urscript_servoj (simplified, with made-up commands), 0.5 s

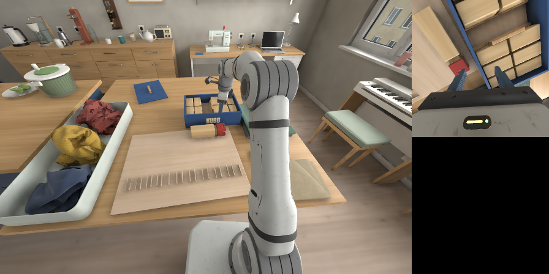R joints -9 34 78 1 59 -72, 704 101 996, 17 4 -98, 97 -17 16, 66. Torso joints 432. Base. Head 3 46. Camera 5 154 1465, 70 3 -72, 5 -100 0
servoj([-0.1507, 0.5880, 1.3539, 0.0151, 1.0219, -1.2613])
rq_move(101)
set_torso([0.432])
set_base([0.000, 0.000, 0.0000])
set_head([0.0490, 0.7989])

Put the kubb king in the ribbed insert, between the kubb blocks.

servoj([-0.1820, 0.5549, 1.4784, -0.0037, 1.1054, -1.5874])
set_base([0.000, 0.000, -0.0001])
set_head([0.0478, 0.7989])
